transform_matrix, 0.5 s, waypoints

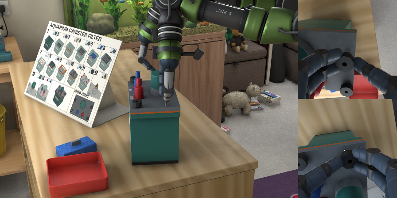R 639 -102 223, -12 6 -99, -99 -4 12, 13, tips 0 -14 143, 12 15 146, -12 17 145. L 623 75 222, 5 -13 -99, 1 99 -12, 13, tips 0 15 143, 12 -15 145, -12 -16 145. Base. Camera 666 1128 672, 0 -92 -40, -100 0 -2
right matrix: 0.032 -0.992 -0.123 0.639 -0.998 -0.039 0.056 -0.102 -0.060 0.121 -0.991 0.223; gripper: 0.013; thumb: 0.000 -0.014 0.143; index: 0.012 0.015 0.146; middle: -0.012 0.017 0.145
left matrix: -0.999 0.010 0.048 0.623 0.004 0.992 -0.125 0.075 -0.049 -0.125 -0.991 0.222; gripper: 0.013; thumb: 0.000 0.015 0.143; index: 0.012 -0.015 0.145; middle: -0.012 -0.016 0.145
base: 0.000 0.000 0.000

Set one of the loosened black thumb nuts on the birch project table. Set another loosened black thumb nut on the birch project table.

right matrix: -0.041 -0.991 -0.125 0.634 -0.998 0.034 0.057 -0.128 -0.053 0.127 -0.991 0.223; gripper: 0.000; thumb: 0.000 0.006 0.133; index: 0.012 -0.001 0.139; middle: -0.012 -0.003 0.136
left matrix: -0.998 0.053 0.040 0.593 0.048 0.991 -0.128 0.074 -0.046 -0.126 -0.991 0.229; gripper: 0.000; thumb: 0.000 -0.011 0.129; index: 0.012 0.007 0.135; middle: -0.012 0.006 0.135
